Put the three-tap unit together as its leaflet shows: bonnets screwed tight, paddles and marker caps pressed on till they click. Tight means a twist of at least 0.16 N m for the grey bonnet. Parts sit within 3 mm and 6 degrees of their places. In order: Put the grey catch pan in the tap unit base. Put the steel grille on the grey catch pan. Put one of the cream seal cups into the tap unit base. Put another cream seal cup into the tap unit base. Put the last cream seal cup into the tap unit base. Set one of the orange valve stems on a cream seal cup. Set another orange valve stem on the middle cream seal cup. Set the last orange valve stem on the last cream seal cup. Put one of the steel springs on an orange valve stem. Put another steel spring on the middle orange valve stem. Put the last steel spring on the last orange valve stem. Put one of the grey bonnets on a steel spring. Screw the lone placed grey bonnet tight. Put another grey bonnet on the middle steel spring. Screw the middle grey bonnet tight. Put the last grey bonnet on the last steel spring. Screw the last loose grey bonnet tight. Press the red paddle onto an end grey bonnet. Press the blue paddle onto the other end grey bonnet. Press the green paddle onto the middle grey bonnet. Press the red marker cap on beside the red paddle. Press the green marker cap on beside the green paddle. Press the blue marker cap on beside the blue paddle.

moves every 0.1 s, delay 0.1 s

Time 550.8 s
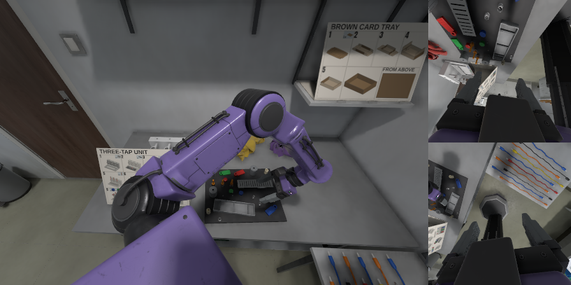C546 R593576246500600499559499419094e576516163 L547650323433574505491499400076e523547317 E553545

L495568494501505504500
L496558497
L498544500501502500500
L500525501
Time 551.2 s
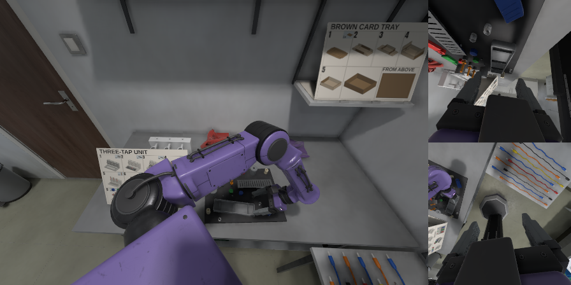C546 R593576246500600500559499419094e576516163 L546673321429570509486499401076e531567314 E553545

hold
L500502500500500499500
hold
hold
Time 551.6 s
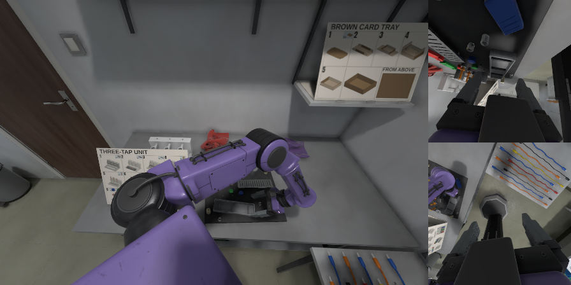C546 R593576246500600500559499419094e576516164 L546677321430570510485499401076e532573313 E553545

L501511501
L501521501
L500526501
L500523501
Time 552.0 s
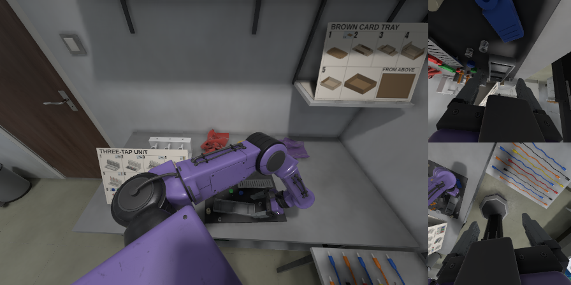C546 R593576246500600500559499419094e576516163 L546682321430570510485499401076e533576313 E553545

L500516501
L500510500
L500505500
hold
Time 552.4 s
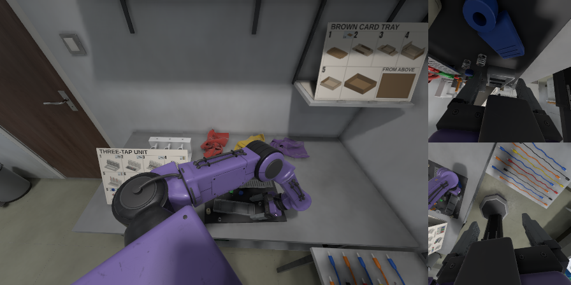C546 R593576246500600499559499419094e576516163 L546687321430570510485499401076e533583312 E553545

hold
hold
L500499500500500500473
hold
hold
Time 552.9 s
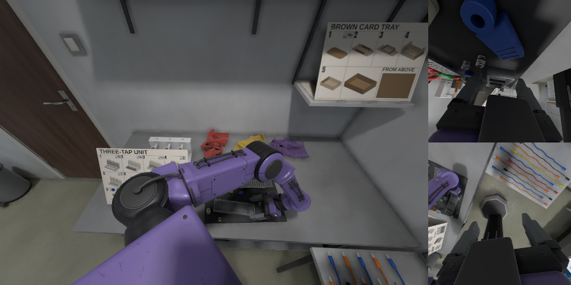C546 R593576246500600499559499419094e576516163 L546688321430570510485499401071e533583312 E553545

hold
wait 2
L500489500500500500490
L500479499e498480506
L499471500
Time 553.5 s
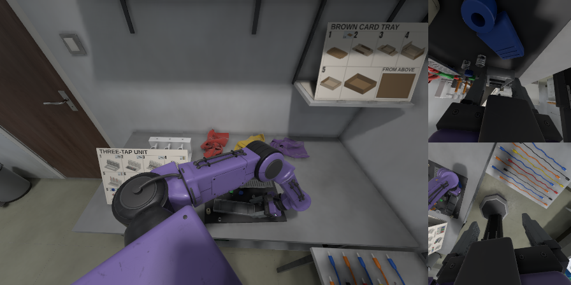C546 R593576246500600499559499419094e576516163 L546687321430571510485499401057e533582312 E553545

L498471500
L499479500
hold
L500497500
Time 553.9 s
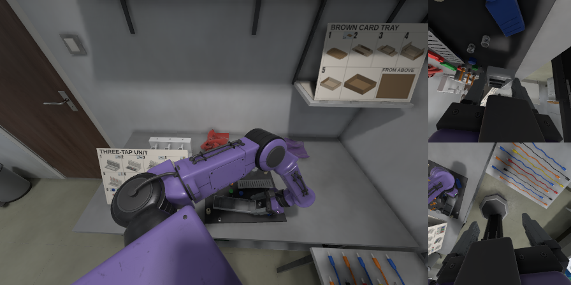C546 R593576246500600499559499419094e577516163 L546678321430571510485500401057e532573314 E553545

hold
hold
L496491509
L491481520
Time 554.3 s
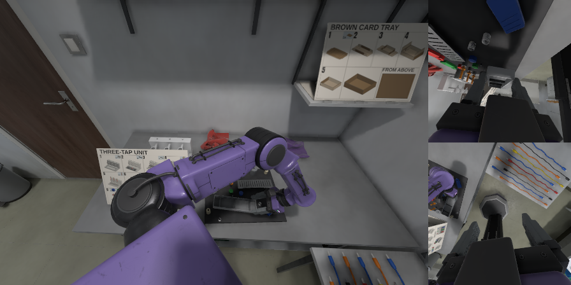C546 R593576246500600499559499419094e576516163 L546677321430571510485499401057e532572314 E553545

L484473537
L477472551500499501500
L471474560e474478529
L468476563500499501500
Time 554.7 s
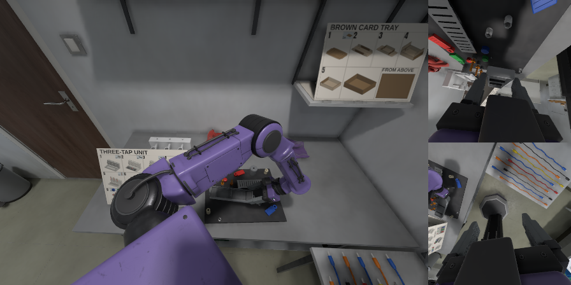C546 R593576246500600500559500419094e576516164 L541669333430571510485499401057e527564320 E553545

L466477562500499500500
L464477560
L460477557e468484524
L456477555501499501500e466485523
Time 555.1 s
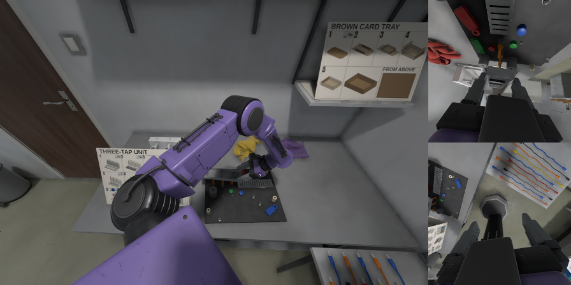C546 R593576246500600500559499419094e576516163 L527659358430571509487499401057e514555332 E553545

L452477550e464484521
L447477544500498501500
L441478535500498501500
L435479525500498500500
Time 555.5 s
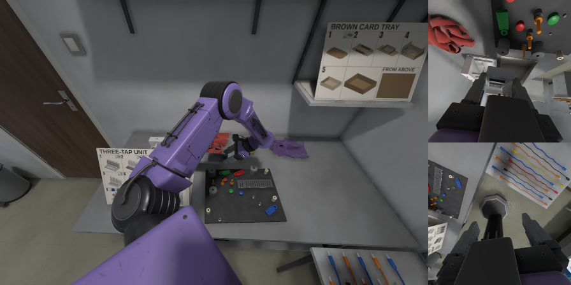C546 R593576246500600500559499419094e576516163 L512652374430571508488499401057e504551338 E553545

L430483512500498500500e452475508
L428488502500498500500e451477505
L428499498500497501500e454485505
L431511499500497501500e461495506
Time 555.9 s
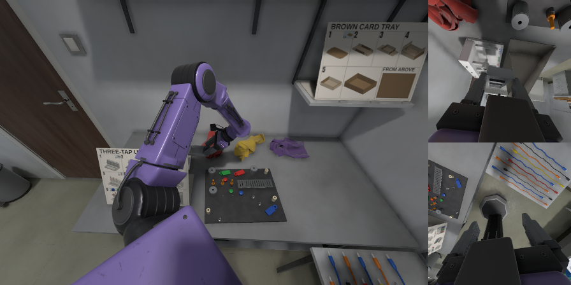C546 R593576246500600499559499419094e576516163 L488646381430571506491499400057e486542342 E553545

L438528504e471512511
L449543509500498501500e482527516
L466555509e495541519
L482560507e505548518
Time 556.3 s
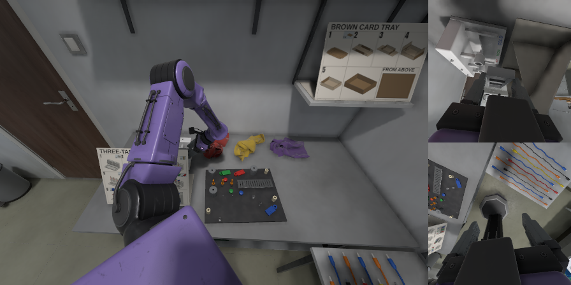C546 R593576246500600500559499419094e577516164 L465654382429571503494499400057e475544346 E553545

L493553504
L498541502
L500527501
L500519500
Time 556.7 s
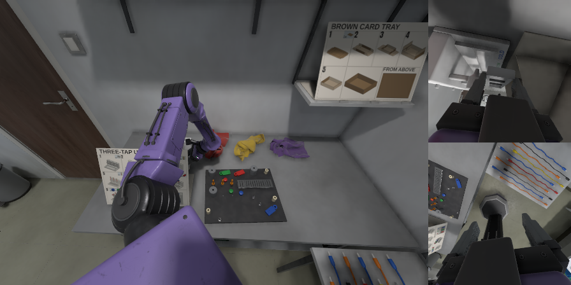C546 R593576245500600499559499419094e576516163 L460673384429570503494499400057e477560350 E553545

L501510500
L501505500
hold
hold
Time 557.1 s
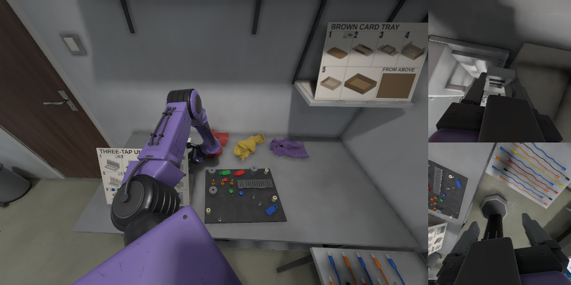C546 R593576246500600500559499419094e576516163 L460678384429570503494499400057e479564351 E553545

hold
hold
L499505515500500501500
L499510528501500502500
L497512533501500503500
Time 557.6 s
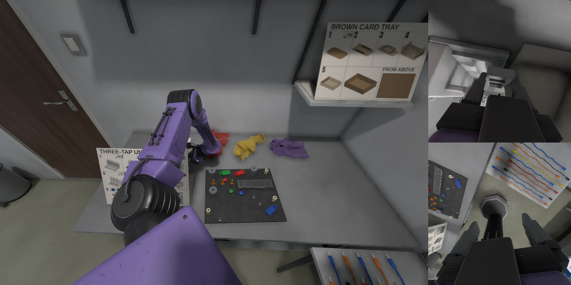C546 R593576246500600500559499419094e576516164 L460679387429570503494499400057e479568352 E553545

L496510527501500503500
L491506516
L486503507501501502500
L483501500e491502502
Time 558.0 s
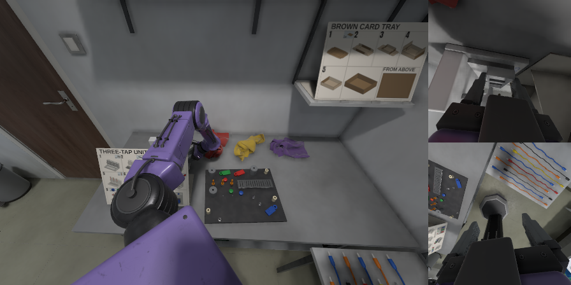C546 R593576245500600499559499419094e576515163 L458683396426568504495499400057e480574352 E553545

L483500498
L488500498
L493501500
L498505499
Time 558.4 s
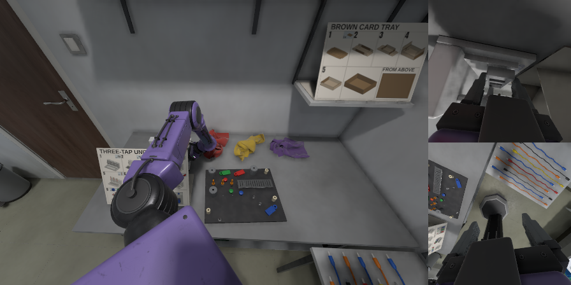C546 R593576246500600499559499419094e577516163 L453683396426567505494500400057e477574352 E553545

L500508499
L504507499
L505504499
L504503500500500498500
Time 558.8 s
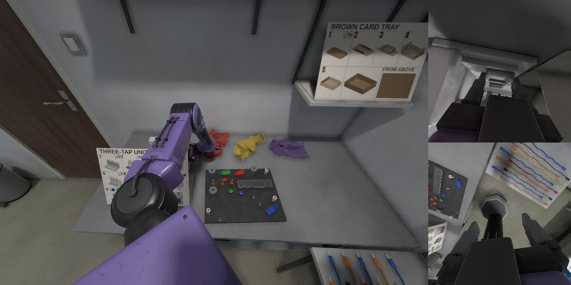C546 R593576246500600499559499419094e576516163 L452685395426567504494500400057e478576352 E553545

L501503499499500496500
L499503500
L499502500500500498500
L499501502
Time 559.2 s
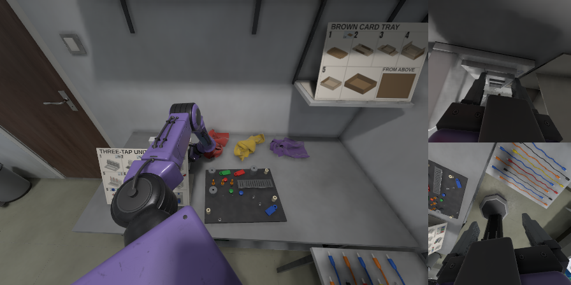C546 R593576246500600500559499419094e577516164 L453686395428570504494499400057e477576353 E553545

L499501504
hold
hold
hold
